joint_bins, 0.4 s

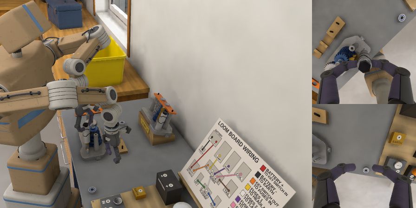R joints 109 2 -123 80 -60 23 -138, 433 -112 1001, 0 0 -100, 61 -79 0, 36, tips 0 -27 130, 0 26 131. L joints 115 -6 -104 116 -66 8 -73, 275 29 1035, 11 -3 -99, -28 -96 0, 26, tips 0 22 130, 0 -20 130. Torso joints 589. Base. Camera 670 -1065 1865, -6 86 -51, 99 11 7

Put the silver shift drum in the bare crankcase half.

128 128 128 128 128 128 128 72 128 128 128 128 128 128 112 122 114 124 132 110 126 22 128 128 128 128 128 128 128 128 128 128
